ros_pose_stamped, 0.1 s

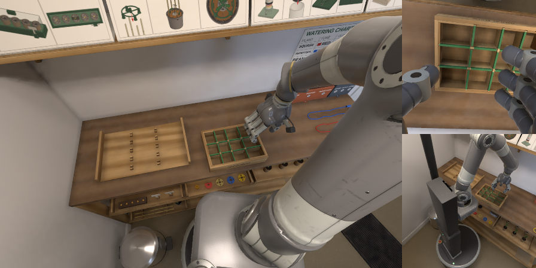R 439 -55 255, -1 6 -100, -36 93 6, 71, tips 0 -48 176, 30 46 179, 0 47 178, -30 46 179. Base. Head 5 58. Camera 9 163 885, 53 5 -85, 9 -100 0
pose: {position: {x: 0.4392, y: -0.0548, z: 0.2555}, orientation: {x: -0.181, y: 0.983, z: 0.030, w: 0.000}}
gripper: {position: 0.0715}
thumb: {thumb_x: 0.0000, thumb_y: -0.0482, thumb_z: 0.1763}
index: {index_x: 0.0303, index_y: 0.0462, index_z: 0.1786}
middle: {middle_x: 0.0000, middle_y: 0.0466, middle_z: 0.1782}
ring: {ring_x: -0.0303, ring_y: 0.0465, ring_z: 0.1785}
base: {forward: 0.0000, left: 0.0000, turn_left: 0.000}
head: {pan: 0.088, tilt: 1.012}

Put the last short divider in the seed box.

pose: {position: {x: 0.4318, y: -0.0791, z: 0.2634}, orientation: {x: -0.187, y: 0.982, z: 0.024, w: -0.001}}
gripper: {position: 0.0825}
thumb: {thumb_x: 0.0000, thumb_y: -0.0561, thumb_z: 0.1763}
index: {index_x: 0.0303, index_y: 0.0537, index_z: 0.1786}
middle: {middle_x: 0.0000, middle_y: 0.0536, middle_z: 0.1782}
ring: {ring_x: -0.0303, ring_y: 0.0534, ring_z: 0.1786}
base: {forward: -0.0001, left: 0.0000, turn_left: 0.000}
head: {pan: 0.090, tilt: 1.012}
